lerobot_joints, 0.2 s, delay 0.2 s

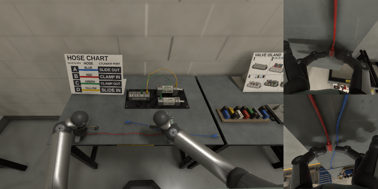R joints 13 24 -48 108 15 -111 34, 438 -189 10, 10 -38 -92, 99 -5 13, 20, tips 0 -19 129, 23 102 129, 0 18 131, -23 101 131. L joints -1 8 12 107 -59 -104 45, 445 367 10, 9 37 -92, -100 3 -9, 19, tips 0 19 129, 23 -102 129, 0 -17 131, -23 -103 129. Torso joints 847. Base. Camera 132 -2 721, 66 -2 -75, -3 -100 0
{"right_j1.pos": 12.6, "right_j2.pos": 23.9, "right_j3.pos": -47.6, "right_j4.pos": 107.6, "right_j5.pos": 15.0, "right_j6.pos": -111.1, "right_j7.pos": 34.1, "right_grip.pos": 16, "right_thumb_x.pos": 0.0, "right_thumb_y.pos": -19.4, "right_thumb_z.pos": 128.7, "right_index_x.pos": 23.0, "right_index_y.pos": 102.4, "right_index_z.pos": 129.3, "right_middle_x.pos": 0.0, "right_middle_y.pos": 18.0, "right_middle_z.pos": 130.7, "right_ring_x.pos": -23.0, "right_ring_y.pos": 101.0, "right_ring_z.pos": 130.7, "left_j1.pos": -0.7, "left_j2.pos": 7.9, "left_j3.pos": 11.9, "left_j4.pos": 106.7, "left_j5.pos": -58.7, "left_j6.pos": -104.4, "left_j7.pos": 44.8, "left_grip.pos": 15, "left_thumb_x.pos": 0.0, "left_thumb_y.pos": 19.5, "left_thumb_z.pos": 129.1, "left_index_x.pos": 23.0, "left_index_y.pos": -102.4, "left_index_z.pos": 129.3, "left_middle_x.pos": 0.0, "left_middle_y.pos": -17.3, "left_middle_z.pos": 130.7, "left_ring_x.pos": -23.0, "left_ring_y.pos": -102.9, "left_ring_z.pos": 128.8, "t1.pos": 846.9, "forward.pos": 0.0, "left.pos": 0.0, "turn_left.pos": 0.0}

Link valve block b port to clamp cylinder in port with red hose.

{"right_j1.pos": 12.4, "right_j2.pos": 23.9, "right_j3.pos": -47.8, "right_j4.pos": 107.3, "right_j5.pos": 15.0, "right_j6.pos": -110.7, "right_j7.pos": 34.3, "right_grip.pos": 15, "right_thumb_x.pos": 0.0, "right_thumb_y.pos": -19.1, "right_thumb_z.pos": 128.5, "right_index_x.pos": 23.0, "right_index_y.pos": 101.9, "right_index_z.pos": 129.7, "right_middle_x.pos": 0.0, "right_middle_y.pos": 17.9, "right_middle_z.pos": 131.2, "right_ring_x.pos": -23.0, "right_ring_y.pos": 103.5, "right_ring_z.pos": 128.2, "left_j1.pos": -0.8, "left_j2.pos": 7.7, "left_j3.pos": 12.3, "left_j4.pos": 106.3, "left_j5.pos": -61.1, "left_j6.pos": -104.3, "left_j7.pos": 46.8, "left_grip.pos": 15, "left_thumb_x.pos": 0.0, "left_thumb_y.pos": 19.4, "left_thumb_z.pos": 129.3, "left_index_x.pos": 23.0, "left_index_y.pos": -102.3, "left_index_z.pos": 129.4, "left_middle_x.pos": 0.0, "left_middle_y.pos": -17.6, "left_middle_z.pos": 130.9, "left_ring_x.pos": -23.0, "left_ring_y.pos": -102.1, "left_ring_z.pos": 128.6, "t1.pos": 846.9, "forward.pos": 0.0, "left.pos": 0.0, "turn_left.pos": 0.0}
